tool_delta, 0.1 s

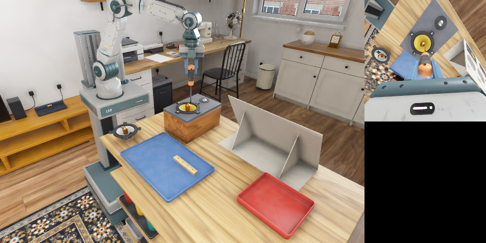R 42 368 1041, 0 100 0, 100 0 2, 31. Base. Camera 718, 0 53 85, 100 0 0

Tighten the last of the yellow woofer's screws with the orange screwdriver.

R517487499500500453490 B500500500
